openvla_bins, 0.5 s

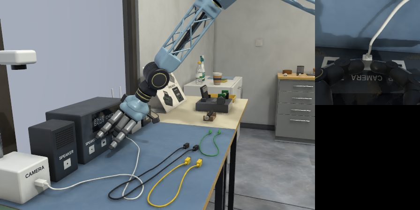R -150 116 1059, -52 80 29, -28 16 -94, 9, tips 0 -18 158, 30 126 155, 0 15 160, -30 124 157. Camera 382, -1 -98 -21

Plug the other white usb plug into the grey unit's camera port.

128 128 128 128 128 128 0 128 128 128 128 128 128 128 128 128 128 128 128
